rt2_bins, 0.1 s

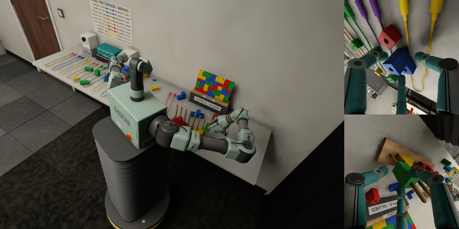R 477 -202 138, -15 52 -84, -25 80 55, 42, tips 0 -38 147, 22 11 148, -22 11 148. L 286 846 50, -39 43 -82, 55 -60 -58, 61, tips 0 38 146, 33 -19 147, -33 -19 147. Base. Camera -382 -625 1069, 53 50 -69, 75 -66 10

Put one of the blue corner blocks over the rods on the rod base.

0 128 128 118 128 128 128 206 128 128 128 128 128 128 128 128 128 128 128 128 128 128 128 147 128 128 128 128 128 128 128 128 128 128 128 128
